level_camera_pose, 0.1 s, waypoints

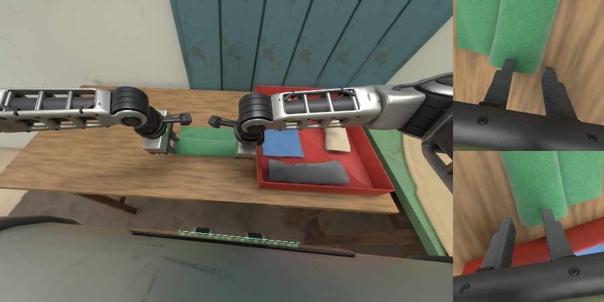R 48 408 264, -3 97 25, 6 -24 97, 33. L -172 409 279, 8 97 23, -5 23 -97, 33. Base. Head 5 58. Camera 1271, 0 85 53, 100 0 0
R512602316497597525506476597033 L457602320508597523495523403033 B500500500 E500500

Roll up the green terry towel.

R512602316497597526506474596033 L457602319508597525495525403033 E497500
